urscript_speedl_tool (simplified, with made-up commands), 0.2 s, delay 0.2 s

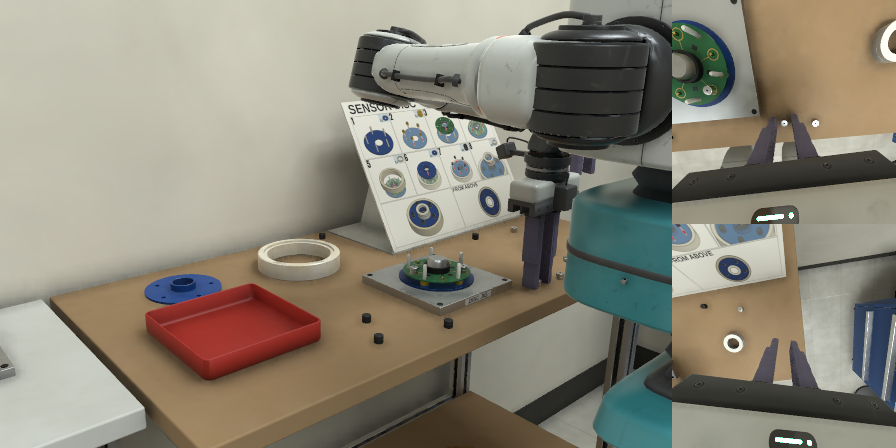R 492 264 1272, 0 100 0, 92 0 39, 22. L 323 382 973, 0 100 0, 74 0 67, 27. Base. Camera 1236, 0 29 96, 100 0 0

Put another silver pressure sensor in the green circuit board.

right: speedl(in_tool([0.000, 0.000, 0.000, 0.00, 0.00, 0.00]), a=5)
right: rq_move(212)
left: speedl(in_tool([0.000, 0.000, 0.000, 0.00, 0.00, 0.00]), a=5)
left: rq_move(255)
set_base([0.000, 0.000, 0.00])
